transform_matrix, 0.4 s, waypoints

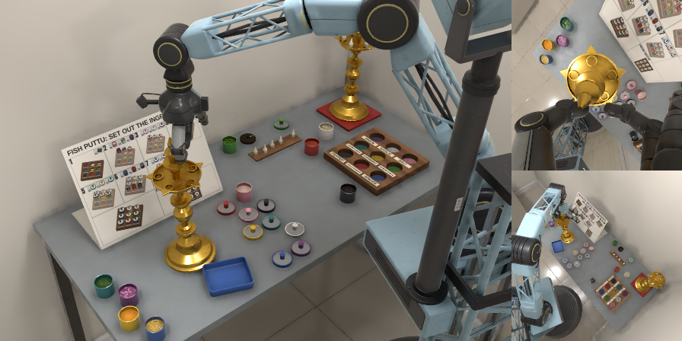R 427 614 353, -5 1 -100, 92 -40 -5, 22, tips 0 -24 159, 30 124 157, 0 21 160, -30 125 157. Base. Camera -792 842 1284, 74 -25 -63, -32 -95 0
matrix: 0.398 0.916 -0.054 0.427 0.917 -0.398 0.011 0.614 -0.011 -0.054 -0.998 0.353; gripper: 0.022; thumb: 0.000 -0.024 0.159; index: 0.030 0.124 0.157; middle: 0.000 0.021 0.160; ring: -0.030 0.125 0.157
base: 0.000 0.000 0.000

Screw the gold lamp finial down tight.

matrix: 0.398 0.916 -0.054 0.429 0.917 -0.398 0.003 0.617 -0.018 -0.051 -0.999 0.351; gripper: 0.050; thumb: 0.000 -0.042 0.160; index: 0.030 0.125 0.157; middle: 0.000 0.032 0.160; ring: -0.030 0.124 0.157
